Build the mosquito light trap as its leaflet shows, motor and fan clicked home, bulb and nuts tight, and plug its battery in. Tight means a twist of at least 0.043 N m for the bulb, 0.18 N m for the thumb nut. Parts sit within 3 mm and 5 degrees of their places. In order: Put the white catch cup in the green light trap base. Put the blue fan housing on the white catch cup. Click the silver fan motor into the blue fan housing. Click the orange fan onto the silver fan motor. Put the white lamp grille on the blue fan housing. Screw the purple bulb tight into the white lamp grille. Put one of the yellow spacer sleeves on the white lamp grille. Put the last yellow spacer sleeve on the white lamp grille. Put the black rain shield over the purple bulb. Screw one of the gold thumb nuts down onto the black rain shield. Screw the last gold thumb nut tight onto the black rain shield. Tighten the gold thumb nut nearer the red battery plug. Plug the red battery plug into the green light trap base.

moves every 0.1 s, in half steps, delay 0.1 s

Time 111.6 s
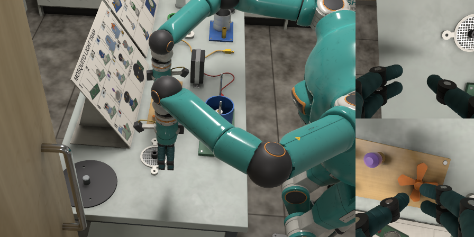C544 R488765548500600500517500401012t500485646i512514647m488514646e538699603 L493744471500600500508500600029t500524646i512478647m488478647e545689417

R500522494500502500500t500495500i500505500
R502532496
R500536497
R500534500
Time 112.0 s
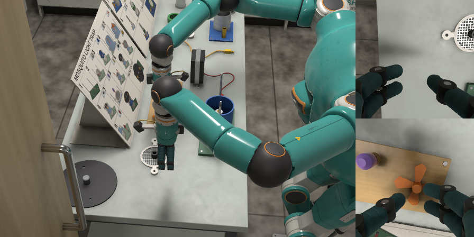C544 R488769548500600500516500401022t500480646i512519647m488519646e538701602 L493744471500600500508500600029t500524646i512478647m488478647e545689417

R500526500
R500516500
hold
hold
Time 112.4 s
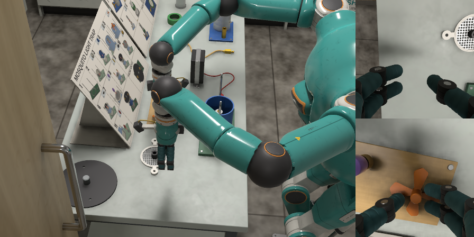C544 R488775548500600500516500401023t500479646i512519647m488519646e538704602 L493744471500600500508500600029t500524646i512478647m488478647e545689417

Rt500501500i500499500
R500500500500498500500t500505500i500494500m500495500
hold
Rt500505500i500494500
R499502499t500505500i500494500m500495500
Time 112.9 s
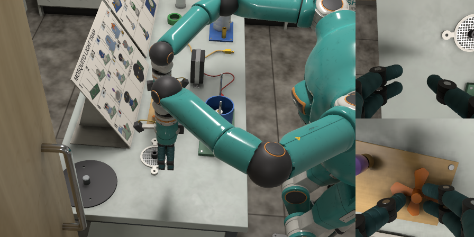C544 R488774548500600500517501401017t500482646i512516647m488516646e538704602 L493744471500600500508500600029t500524646i512478647m488478647e545689417

Rt500505500i500494500m500495500
Rt500505500i500499500
Rt500506500i500500499m500495500
Rt500501500m500495500
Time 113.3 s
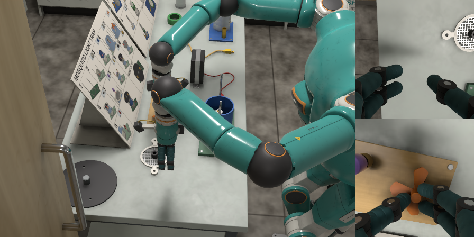C544 R488774547500600500517500401007t500487646i512512648m488511647e538705601 L493744471500600500508500600029t500524646i512478647m488478647e545689417

Rm500495500
R501500499t500502499i500498499m500499500e500492500
R501486499t500507498i500495499m500499499
R501468499499498499500t500511496i500493498m500497498
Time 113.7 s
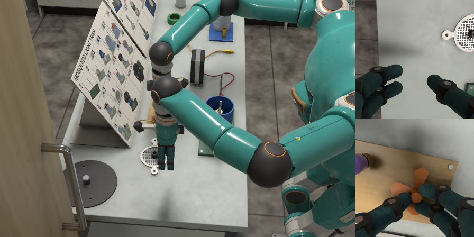C544 R488774547500600500517501401005t500488646i512513647m488507647e538704601 L493745471500600500508500600029t500524646i512478647m488478647e545689417

R500448497497494500500t500512495i500491497m500494497
R502434496500490500500t500510496m500493497
R515422489500486500500t500506498i500492497m500497499
R529414482500482500500i500491497m500499500e507450505
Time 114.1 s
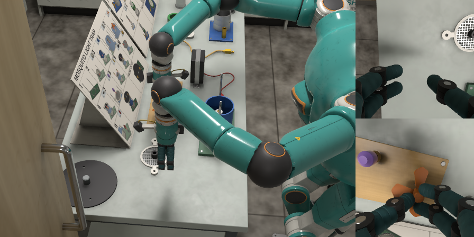C544 R488764547500600500521500402000t500491645i512513647m488505645e538699602 L493744471500600500508500600029t500524646i512478647m488478647e545689417

R548416476500478500500e510448508
R564424469501476499500t500506497e510454505
R577438466501476499500e511464509
R583450463500476500500t500507496i500490496e510468508
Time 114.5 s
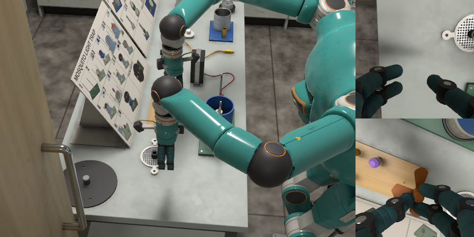C544 R498747542500600500536500407000t500491646i512513647m488505645e540688603 L493744471500600500508500600029t500524646i512478647m488478647e545689417

R587464459499476499500t500508496i500489496e507470499
R592476455500476497500t500507497i500490496
R592484455501476499500i500489496
R584498462500478500500i500490496
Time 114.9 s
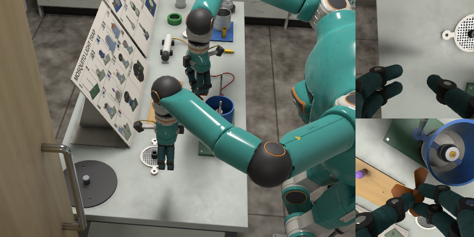C544 R516738533499600500552500415000t500491645i512513647m488505645e542682604 L493744471500600500508500600029t500524646i512478647m488478647e545689417

R561516472499482499500t500506497
R538532482500488497500t500507497
R516528491t500506498
R503516497i500491496m500501500
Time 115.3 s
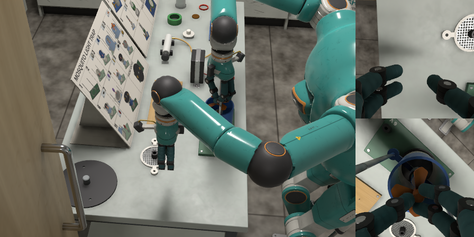C544 R530741527500600500563500422000t500491645i512513647m488505645e541683601 L493744471500600500508500600029t500524646i512478647m488478647e545689417

R499510501
R499508501
R499504501
hold
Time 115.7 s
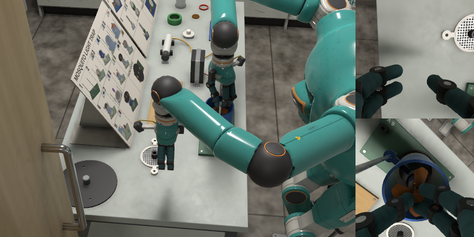C544 R531744527500600500563500423000t500491645i512513647m488505645e540684600 L493744471500600500508500600029t500524646i512478647m488478647e545689417

hold
R499502501501500499500
R497504503504500496500
R497504503
R498504504
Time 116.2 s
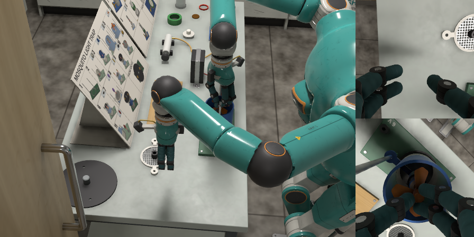C544 R530744527501600502563500423000t500491645i512513647m488505645e540685600 L493744471500600500508500600029t500524646i512478647m488478647e545689417

R500506503
R500508500
R500508500
R500508500
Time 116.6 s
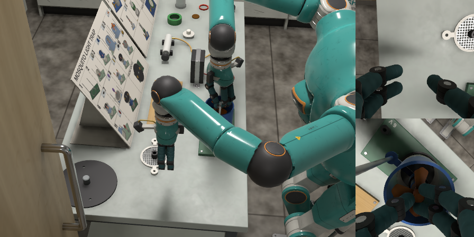C544 R530745527502600502563501423000t500491645i512513647m488505645e540686600 L493744471500600500508500600029t500524646i512478647m488478647e545689417

R500506500
hold
hold
hold
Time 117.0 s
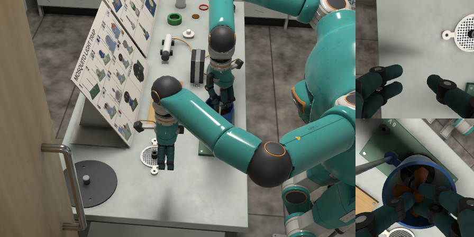C544 R530747527502600502563501423000t500491645i512513647m488505645e540686600 L493744471500600500508500600029t500524646i512478647m488478647e545689417

R501504499
R501506499
R500506500
R499506499e501494501
R500508500e500500500
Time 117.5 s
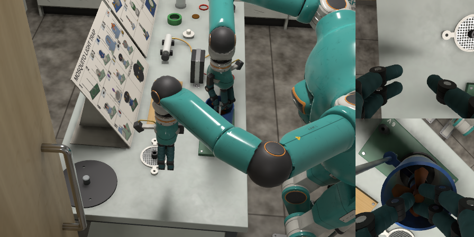C544 R530747527502600502563501423000t500491645i512513647m488505645e540687600 L493744471500600500508500600029t500524646i512478647m488478647e545689417

R500508500t500507497i500489496e500502503
Rt500508496i500488495m500499500
Rm500498500
hold
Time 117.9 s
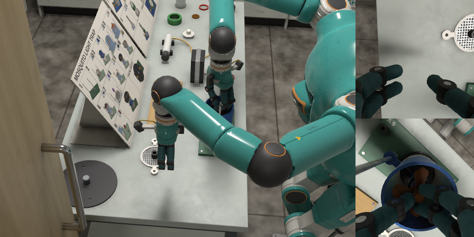C544 R530748527502600502563501423000t500492645i512512647m488505645e540686600 L493744471500600500508500600029t500524646i512478647m488478647e545689417

Ri500489496m500499500
R500500500
hold
Ri500488495
hold
Rt500507498i500489496 L500500503
R500504500t500503499i500496499 L493508519500504500500
R500508500500498500500t500499500i500501500m500501500 L483520544500510500500
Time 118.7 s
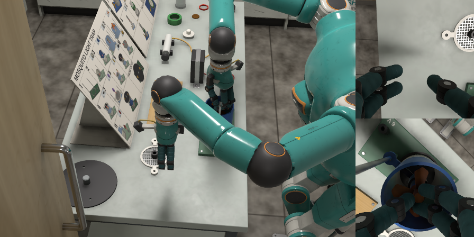C544 R530748527502600502563501423000t500492645i512512647m488504646e540686600 L493744471500600500508500600029t500523646i512478647m488478647e545689418

Rt500498500i500502500m500502500 L478530571500516500500
R499506501t500496500i500503500m500504500 L474532588500522500500
R497486503t500495500i500504500m500505500 L471534593501528501500
R494462505t500487501i500509500m500515501 L469536595501532501500
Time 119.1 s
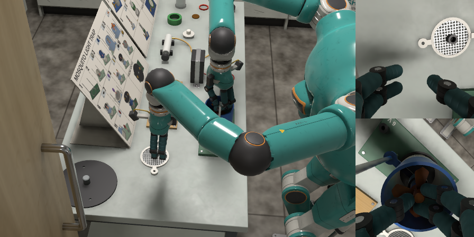C544 R530748527502600502564501423003t500490644i512516647m488506645e540686600 L488751487500600500522500598029t500523646i512478647m488478647e537693428

R475454526499502501500i500509499m500516501 L471544585500528500500
R450468553t500493501i500504500m500511501 L478550571500518500500
R434492570i500499500m500504501 L485552546500510503500
R429514574499500501500i500497500e512514549 L492548521500508503500
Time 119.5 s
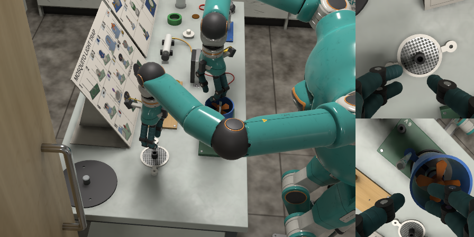C544 R523740535501600501563500423026t500479645i512523647m488520646e542683605 L482760504500600500539500592029t500523646i512478647m488478647e529699445

R431528573e512518546 L497532505
R435534572e512522543
R435538572499500501500e508522533
R435544569
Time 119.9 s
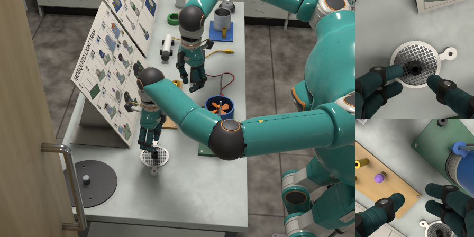C544 R508746551501600501563500423024t500479646i512521647m488520647e544687614 L482766505499600500541500591029t500523646i512478647m488478647e528702447

R444546561500500503500 L500500500
R455550551
R471550534
R488546516
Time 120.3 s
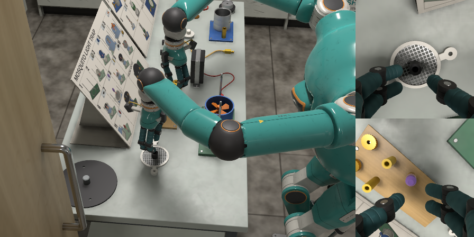C544 R497756563500600500563500423024t500479646i512521647m488520647e545694620 L482766505499600500541500591029t500523646i512478647m488478647e528702447

R497530505
hold
hold
L503514503
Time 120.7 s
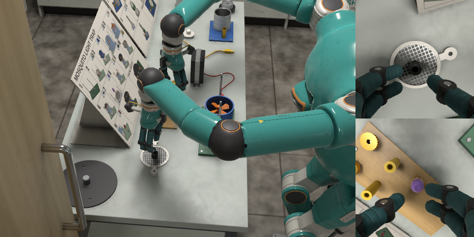C544 R496761565500600500563500423024t500479646i512521647m488520647e545697620 L482766505499600500541500591029t500523646i512478647m488478647e528702447

L504530504
L504542504e498514504
L499542501
L500538500
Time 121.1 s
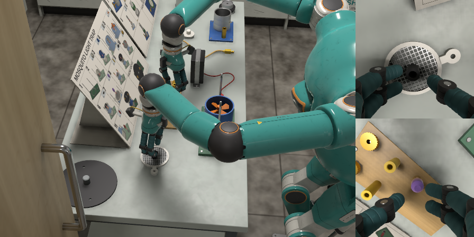C544 R496761564500600500563500423024t500479646i512521647m488520647e545697621 L482772506500600500541500591029t500523646i512478647m488478647e528704448

L501528499
L503516500
hold
L500500500
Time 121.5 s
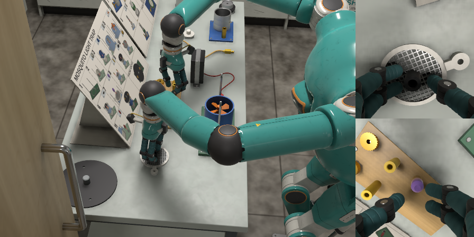C544 R496761564500600500563500423024t500479646i512521647m488520647e545697621 L483777506499600500541500591029t500523646i512478647m488478647e528707448

hold
Lt500495500i500504500m500504500
Lt500488500i500512500m500511500
L500498503501498499500t500496499i500503499m500503499
Lt500497500i500503500m500503500
Lt500499500i500501500m500501500
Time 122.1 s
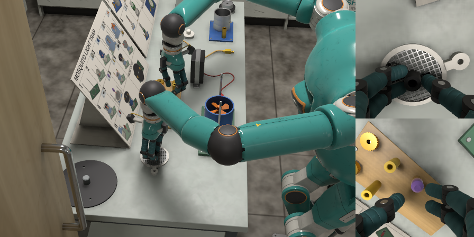C544 R496761564500600500563500423024t500479646i512521647m488520647e545697621 L482777506500600501540500591014t500516646i512485647m488484647e528707448

Lt500494498i500505499m500505499
L500496500t500490497i500508498m500508498
L501476501t500499500i500501500m500501500
L504448502500502500500t500497499i500502499m500503499
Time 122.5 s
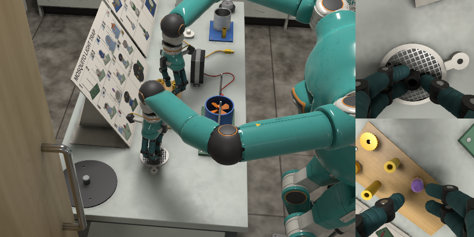C544 R496761564500600500563500423024t500479646i512521647m488520647e545697620 L482777506500600501540499592012t500515645i512486646m488485647e528707448

R500500500 L514424504t500493497i500505498m500507497
L526408508500502500500t500490495i500507497m500509496
L542404516500504500500t500490496m500508497
L553406523499504499500
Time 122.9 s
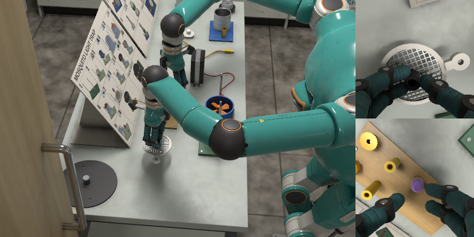C544 R496761564500600500563500423024t500479646i512521647m488520647e545697620 L485765507500600501541499591010t500514645i512487646m488485646e529700446

L562414527499504499500m500508497
L569420532500504500500
L575426535500504500500e508452506
L577428538499504499500
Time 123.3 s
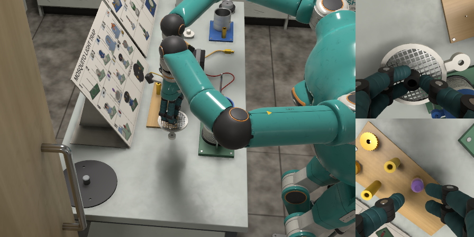C544 R496761564500600500563500423024t500479646i512521647m488520647e545697620 L499743513499600501544500590010t500513645i512487646m488485646e530690445

L579428537499504499500
L579432537500504497500
L582438534501506499500
L580448533500506500500
